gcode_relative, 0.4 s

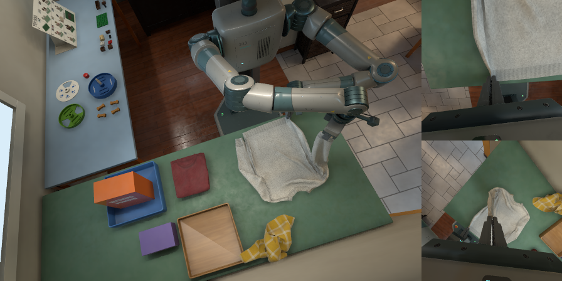R 636 116 339, 0 -1 -100, 60 -80 1, 5. L 374 113 45, 0 3 -100, 6 -100 -3, 3. Base. Camera 898 -292 1244, -40 -4 -91, 27 95 -16

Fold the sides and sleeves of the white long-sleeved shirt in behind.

T1 G91 G1 X-0.5 Y-31.4 Z9.6 A0.1 B0.2 C-2.8 S6.1
T2 G91 G1 X-1.1 Y-18.6 Z8.7 A4.3 B0.5 C-1.8 S4.3
